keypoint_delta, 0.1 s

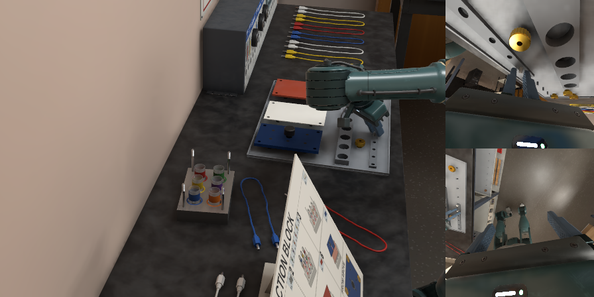R 780 562 1644, 0 100 0, 94 0 35, 110. L 416 858 1504, 45 85 28, -53 0 85, 15. Base. Camera 889, 1 52 85, 100 -2 0

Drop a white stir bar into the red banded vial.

R500500500 L500499500504500493496500507 B500500500
